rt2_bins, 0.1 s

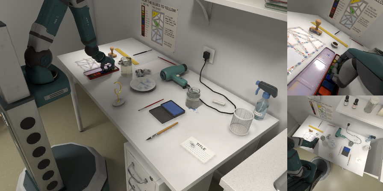R 475 87 3, 2 21 -98, 99 -13 0, 0, tips 18 39 106, 19 52 108, 6 43 73. Base. Camera -239 -989 717, 56 59 -58, 72 -69 1

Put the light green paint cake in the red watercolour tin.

0 128 128 128 128 128 128 254 128 128 128 128 127 128 128 128 127 128 128 128
